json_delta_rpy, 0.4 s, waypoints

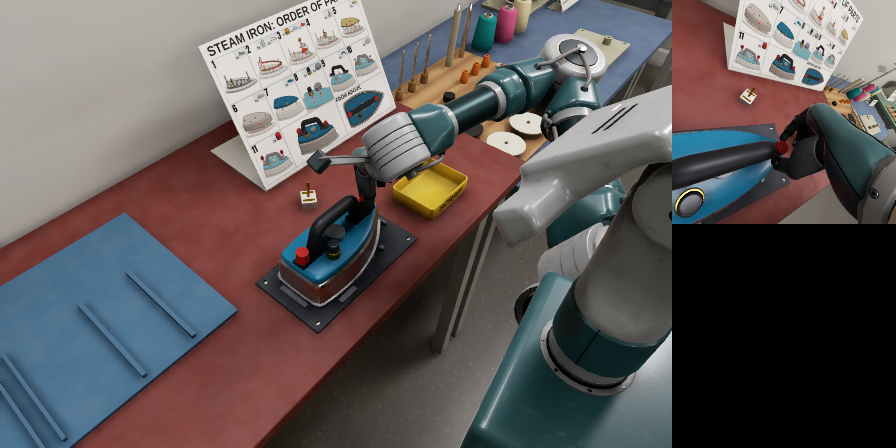R 421 -245 104, 0 -2 -100, 67 -74 2, 13, tips 15 27 125, 16 66 125, 6 43 74, -10 40 66, -21 39 59. Base. Camera 113 308 707, 38 -57 -72, -83 -56 0

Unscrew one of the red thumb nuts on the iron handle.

{"arm": {"position": {"x": -0.2, "y": -0.1, "z": 0.0}, "grip": 0.00, "thumb": {"thumb_x": 0.9, "thumb_y": 9.9, "thumb_z": -1.6}, "index": {"index_x": 0.4, "index_y": -10.2, "index_z": -0.9}, "middle": {"middle_x": 0.0, "middle_y": 0.4, "middle_z": -0.4}, "ring": {"ring_x": 0.0, "ring_y": 0.0, "ring_z": 0.1}, "little": {"little_x": 0.0, "little_y": 0.0, "little_z": -0.9}}, "base": {"forward": -0.1, "left": 0.0, "turn_left": 0.0}}
